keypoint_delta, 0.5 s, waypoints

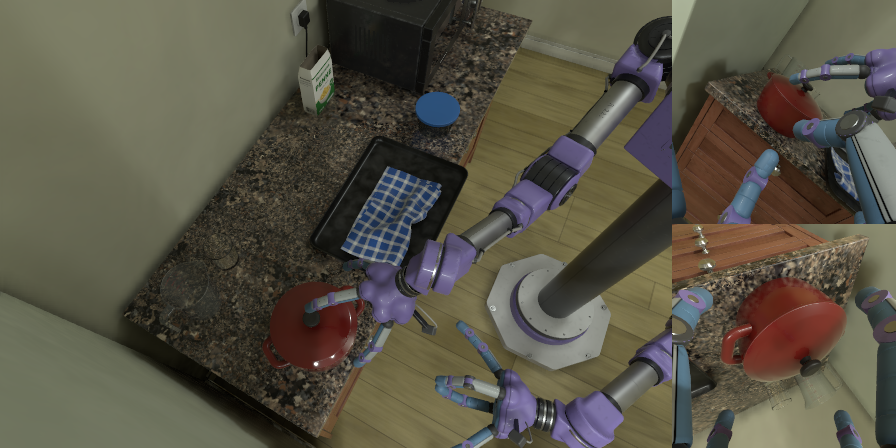R -21 953 282, -59 81 -5, -80 -59 -8, 195, tips 0 -109 179, 110 0 179, 0 110 179, -109 0 179. L 163 986 126, -94 13 30, -9 -98 15, 30, tips 0 28 177, 143 0 160, 0 -22 176, -143 0 160. Camera 2029, -6 88 47, 100 6 0

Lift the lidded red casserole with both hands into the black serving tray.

R453565493495498500503502500t500500500i499500500m500500500r500500500 L500500500499489502501511499t500503502i503500498m500492503r497500497
